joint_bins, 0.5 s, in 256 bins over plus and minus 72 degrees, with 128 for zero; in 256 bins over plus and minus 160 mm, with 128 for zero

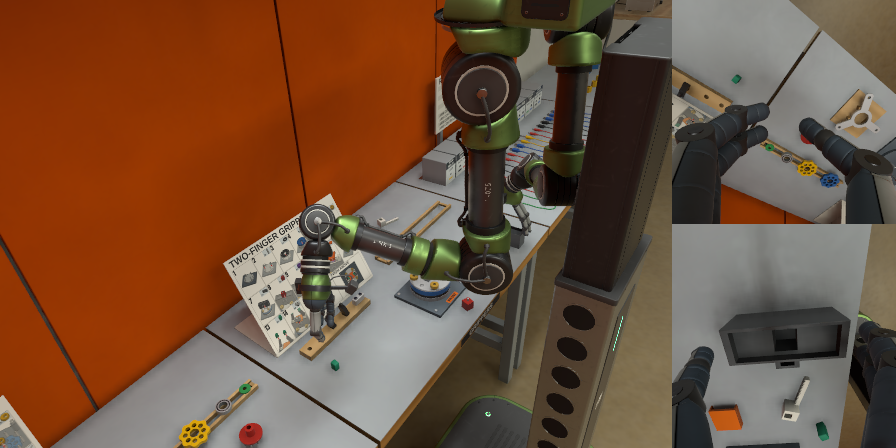R joints 59 -21 95 40 -59 104, 266 -408 869, 0 0 -100, -100 -1 0, 126, tips 0 -75 145, 12 74 147, -12 74 146. L joints 31 -10 122 -42 -106 -106, 303 439 1081, 0 0 -100, -50 87 0, 27, tips 0 23 146, 12 -21 147, -12 -22 146. Torso joints 844. Base. Camera -292 983 1883, 57 -60 -56, -76 -64 -10

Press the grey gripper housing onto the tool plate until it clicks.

128 130 120 131 132 123 255 128 128 128 128 128 128 128 128 128 128 128 128 128 128 128 55 128 128 128 128 128 128 128 128 128 128 128 128 128
